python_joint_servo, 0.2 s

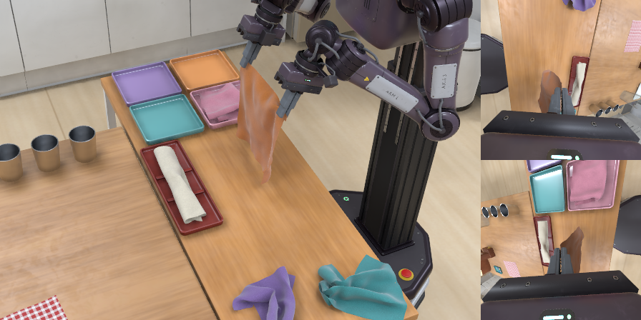R joints -5 20 -31 142 1 -107 -55, 374 -112 267, 41 0 -91, -91 0 -41, 2. L joints -10 8 -23 140 -24 -106 -44, 375 102 261, 41 0 -91, 91 0 41, 2. Torso joints 790. Base. Camera 1067 1300 1339, -33 -67 -67, -91 42 3
right.servo_j([-0.084, 0.356, -0.542, 2.471, 0.022, -1.860, -0.952])
right.gripper.move(0.002)
left.servo_j([-0.177, 0.136, -0.395, 2.441, -0.417, -1.857, -0.770])
left.gripper.move(0.002)
torso.move(0.790)
base.move(0.000, 0.000, 0.000)

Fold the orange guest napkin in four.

right.servo_j([-0.067, 0.282, -0.519, 2.445, 0.040, -1.944, -1.022])
right.gripper.move(0.000)
left.servo_j([-0.169, 0.049, -0.361, 2.426, -0.386, -1.941, -0.873])
left.gripper.move(0.004)
